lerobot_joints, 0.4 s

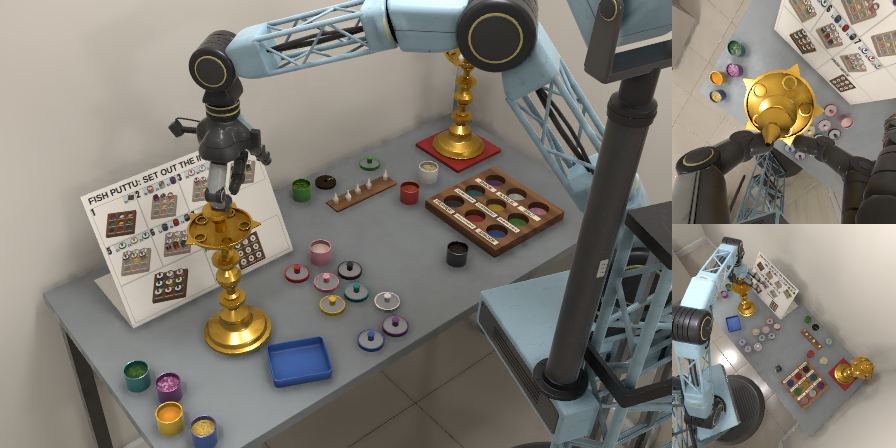R joints -57 31 2 79 1 71 91, 439 634 353, -4 2 -100, 84 -54 -4, 22, tips 0 -24 159, 30 125 157, 0 21 160, -30 125 157. Torso joints 458. Base. Camera -792 842 1284, 74 -25 -63, -32 -95 0
{"j1.pos": -56.6, "j2.pos": 30.8, "j3.pos": 2.4, "j4.pos": 79.0, "j5.pos": 1.2, "j6.pos": 70.6, "j7.pos": 90.9, "grip.pos": 15, "thumb_x.pos": 0.0, "thumb_y.pos": -24.4, "thumb_z.pos": 158.5, "index_x.pos": 30.3, "index_y.pos": 124.7, "index_z.pos": 156.7, "middle_x.pos": 0.0, "middle_y.pos": 21.3, "middle_z.pos": 160.4, "ring_x.pos": -30.3, "ring_y.pos": 124.9, "ring_z.pos": 156.7, "t1.pos": 458.0, "forward.pos": 0.0, "left.pos": 0.0, "turn_left.pos": 0.0}

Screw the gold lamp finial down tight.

{"j1.pos": -56.6, "j2.pos": 31.4, "j3.pos": 2.3, "j4.pos": 78.4, "j5.pos": 1.2, "j6.pos": 70.7, "j7.pos": 90.9, "grip.pos": 33, "thumb_x.pos": 0.0, "thumb_y.pos": -41.5, "thumb_z.pos": 159.1, "index_x.pos": 30.3, "index_y.pos": 124.8, "index_z.pos": 156.6, "middle_x.pos": 0.0, "middle_y.pos": 32.1, "middle_z.pos": 160.4, "ring_x.pos": -30.3, "ring_y.pos": 125.2, "ring_z.pos": 156.3, "t1.pos": 458.0, "forward.pos": 0.0, "left.pos": 0.0, "turn_left.pos": 0.0}
